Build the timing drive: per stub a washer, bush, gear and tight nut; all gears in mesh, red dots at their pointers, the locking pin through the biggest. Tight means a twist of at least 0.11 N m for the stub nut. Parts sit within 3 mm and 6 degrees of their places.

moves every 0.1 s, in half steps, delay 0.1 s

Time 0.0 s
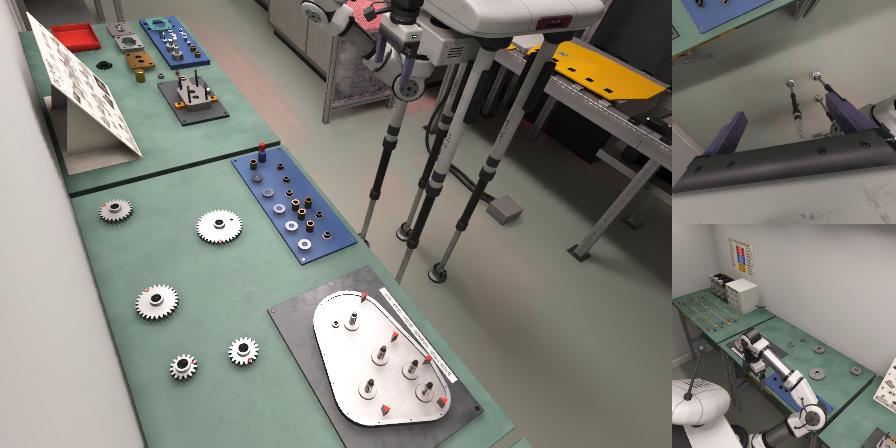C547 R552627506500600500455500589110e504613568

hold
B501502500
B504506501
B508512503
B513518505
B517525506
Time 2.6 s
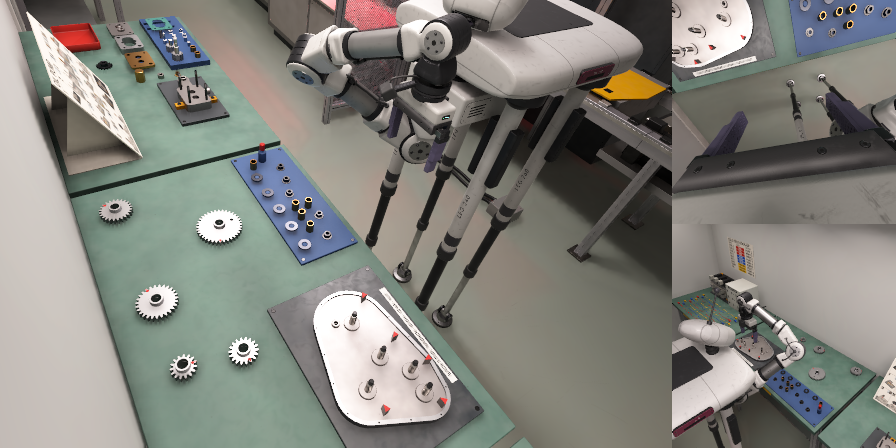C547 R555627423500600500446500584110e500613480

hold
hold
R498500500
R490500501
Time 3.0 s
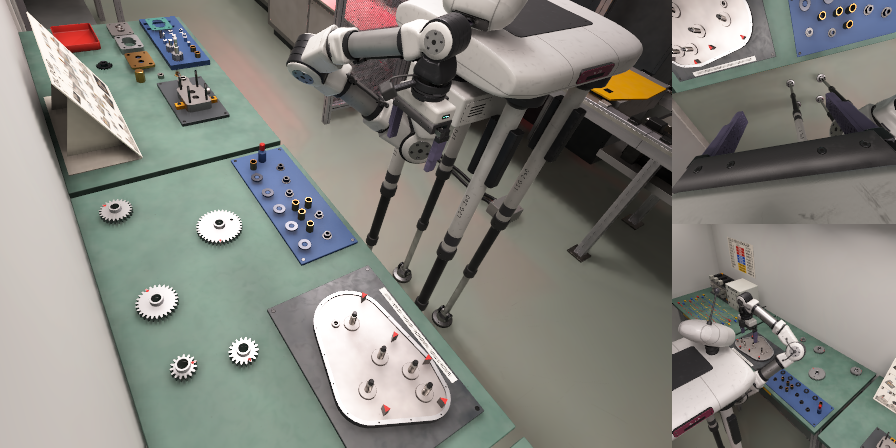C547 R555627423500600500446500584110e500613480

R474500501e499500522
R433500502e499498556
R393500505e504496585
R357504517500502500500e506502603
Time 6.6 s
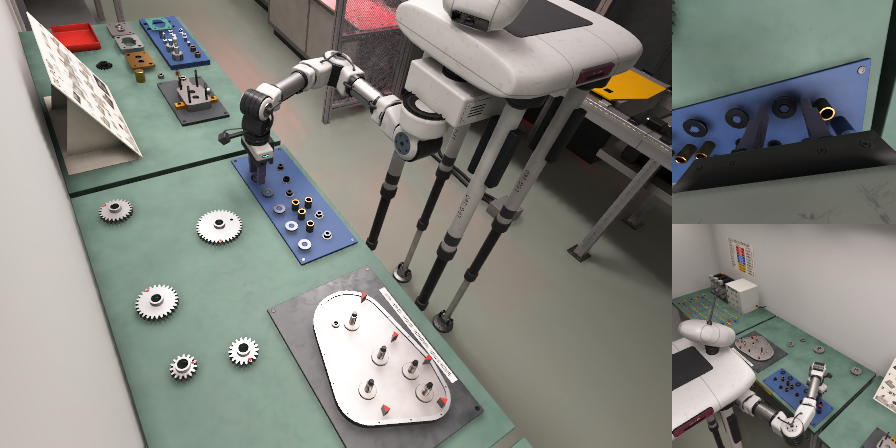C547 R470705481500600500449500586046e520655556

hold
R500500500502500500460
R500500500502500500460
R500500500500500500460
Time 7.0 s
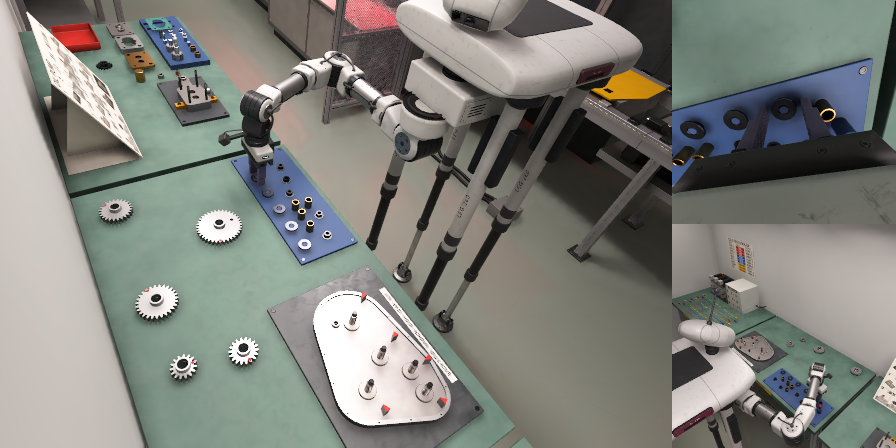C547 R470705481500600500449500586046e519655556

hold
R500500500500500500463
hold
hold
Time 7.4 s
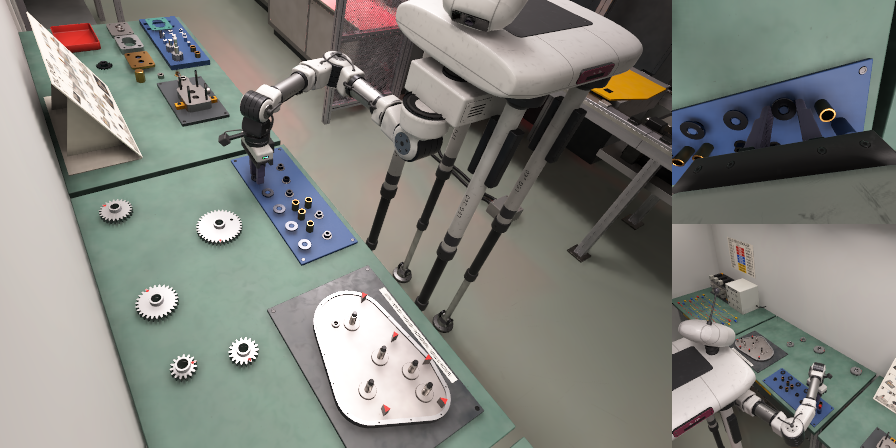C547 R470705481500600500449500586033e519655556

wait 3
R500486498
R503470492
R513438471
R528418447
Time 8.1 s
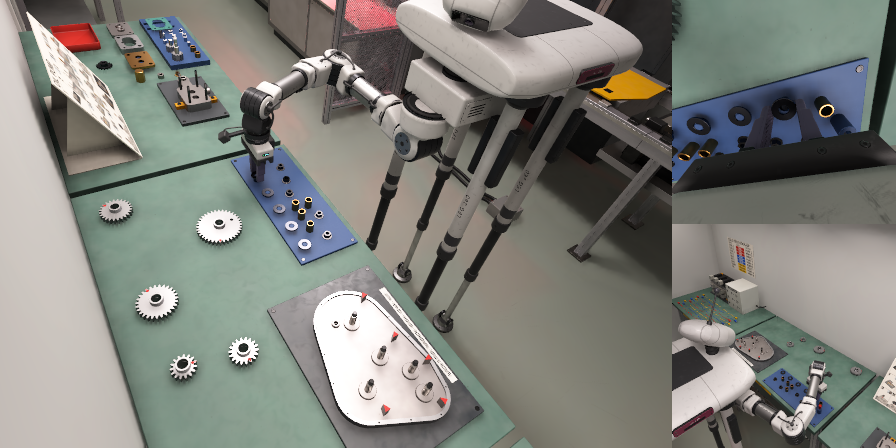C547 R471700479500600500449500586033e518652555

R547424413
R561450390
R569476375
R571492373498498500500
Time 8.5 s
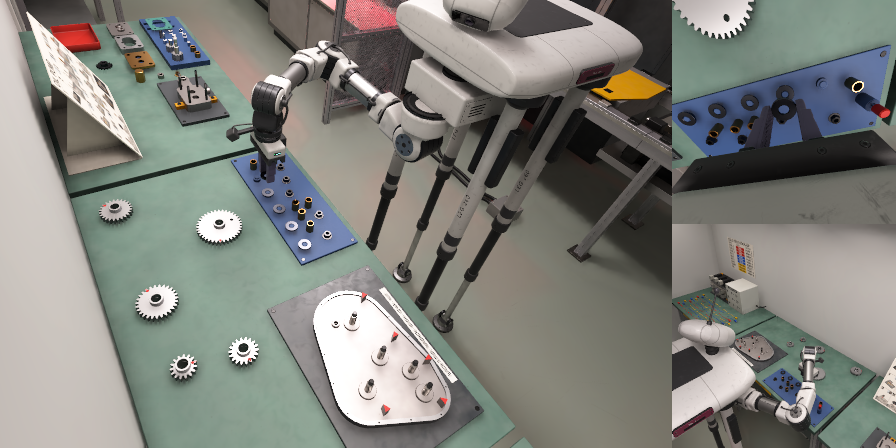C547 R482688459500600501449499586033e509643544

R571500373
R571500373498498500500e443472399
R571500373e449466387
R571500373
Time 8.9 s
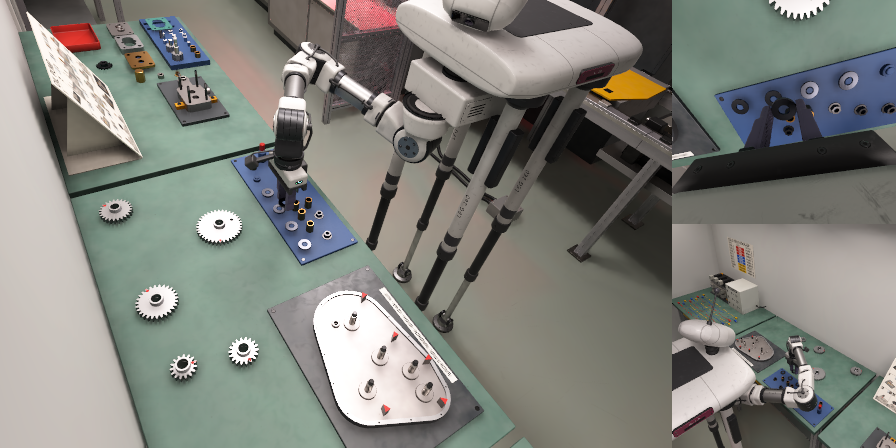C547 R495688437500600501448499585033e500639529

R569500373498498500500
R569500373
R571500373
R571500373500498500500
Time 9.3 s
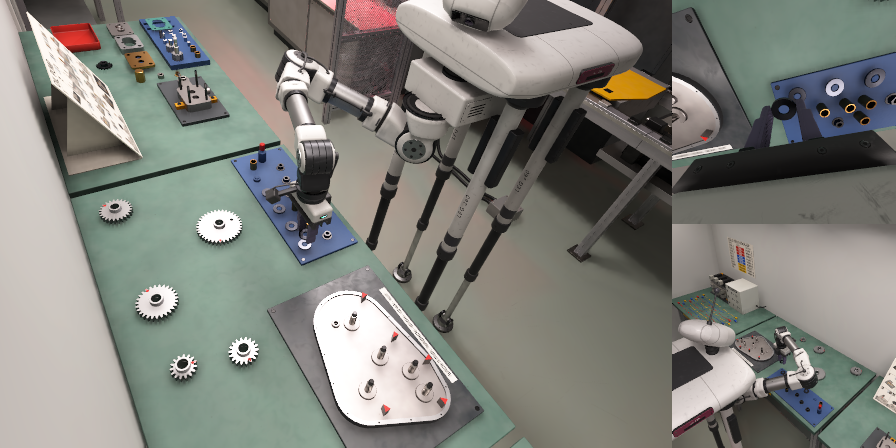C547 R511688409500600501447500585033e491633497

R571500373
R569500375
R567500377498498502500
R564502385
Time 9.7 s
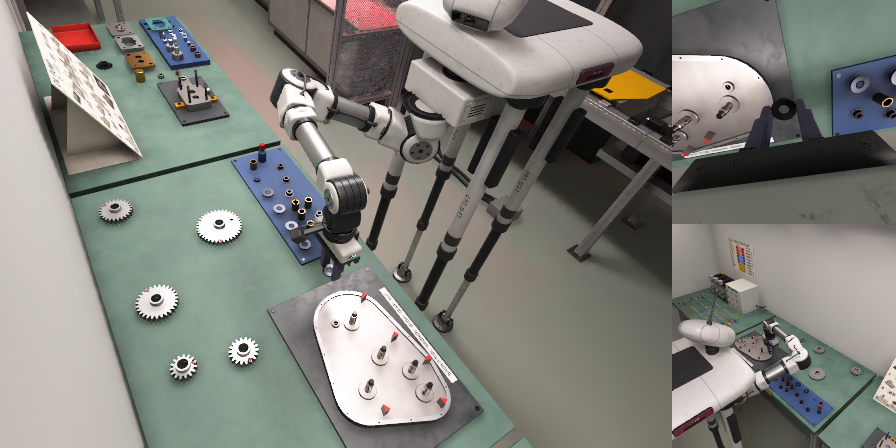C547 R524688387500600501446499584033e492631475

R556502402
R543502423
R526502449
R513502471
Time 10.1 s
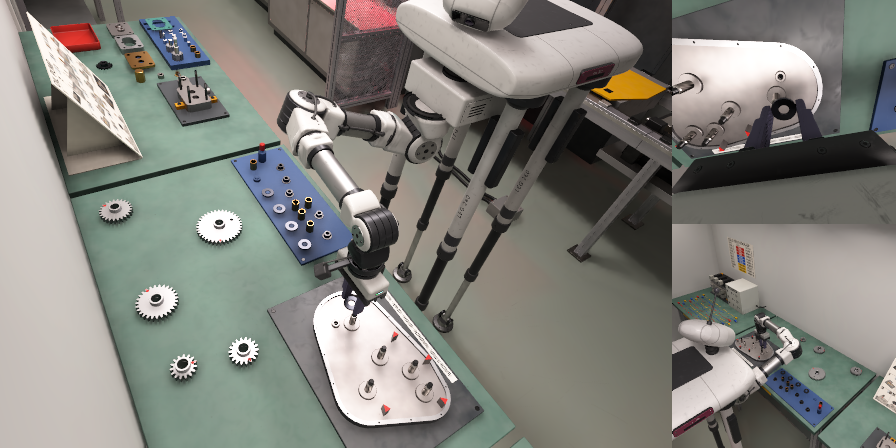C547 R535689368500600501446499584033e499632450

R503502488
R500500496
hold
hold
hold
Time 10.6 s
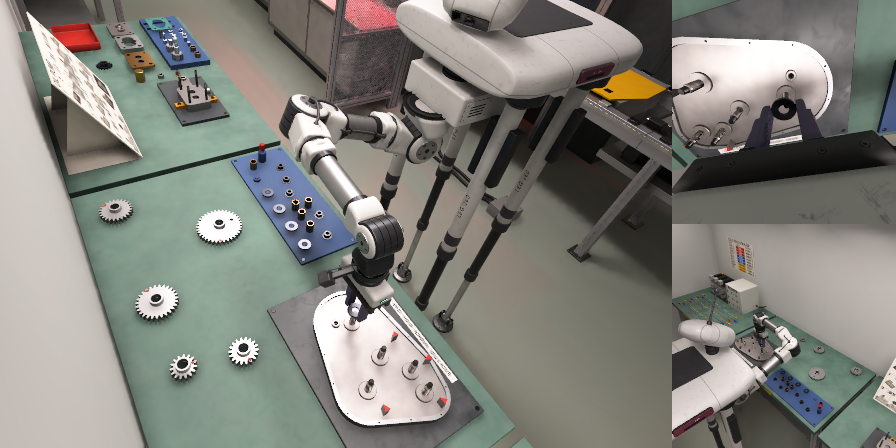C547 R536689367500600501446499584033e499632449

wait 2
R502504502
R501506506500500498500
R503510508
R503510508498498498500
R504516504
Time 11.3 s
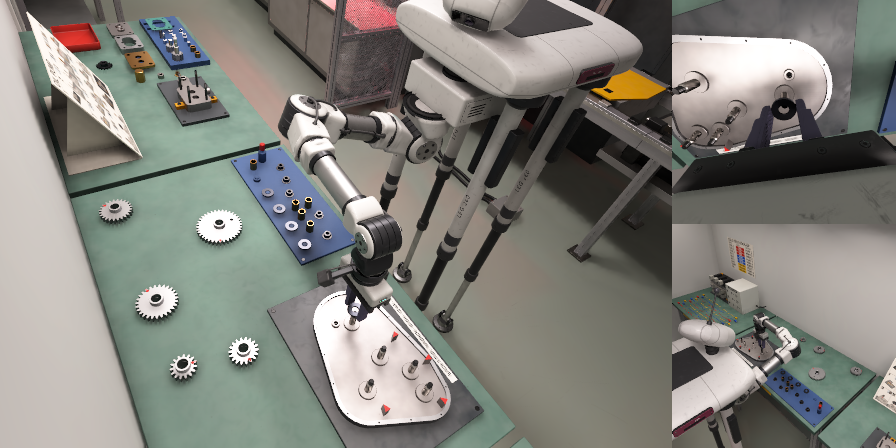C547 R536690368501600501446500584033e499633450

R502520502
R500524500
R500524500e500502498
R500524500
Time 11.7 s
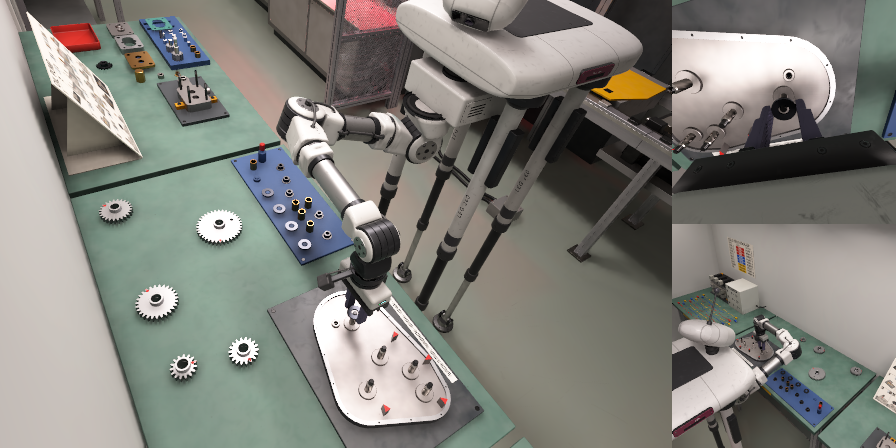C547 R536695368501600500445501584033e498635450

R500524500
R500526500
R500526500
R500524500
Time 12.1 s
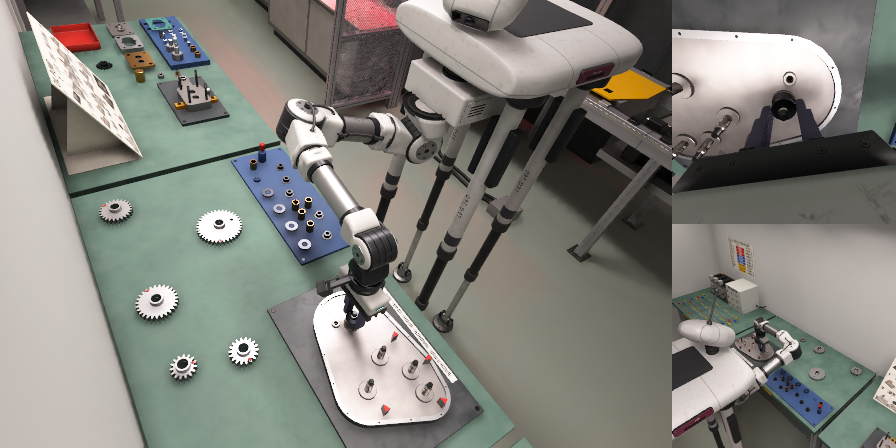C547 R536700368501600500445501584033e497636450

R500522500
R500516500
R500510500
hold
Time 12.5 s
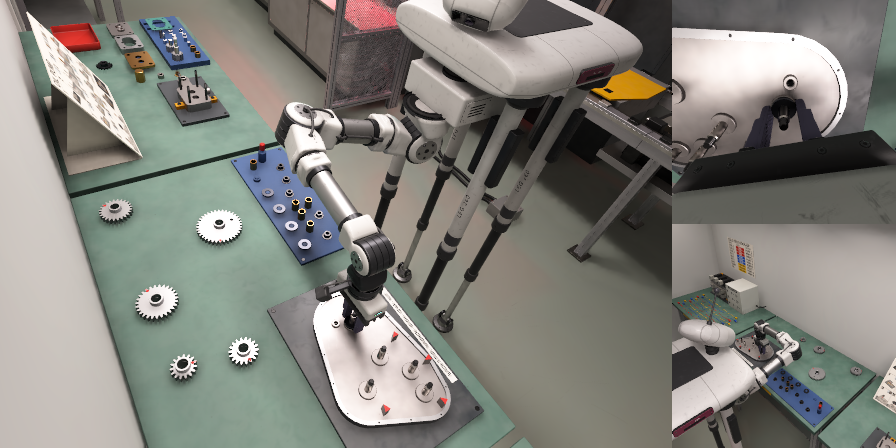C547 R536703368501600500445501584033e497638449

hold
R500500500
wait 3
R500500500500500500510
R500502500500500500508
R500504502
hold
hold
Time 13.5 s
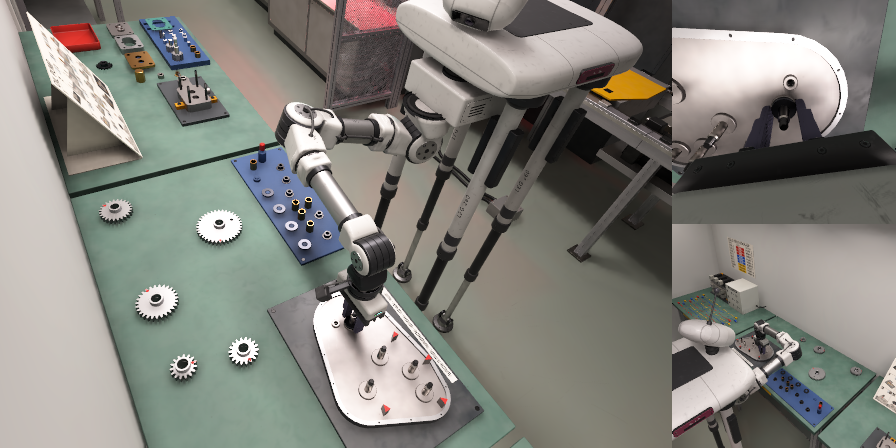C547 R536703368501600500445501584043e497638450

hold
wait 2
R500486500
R500470500
R500442500
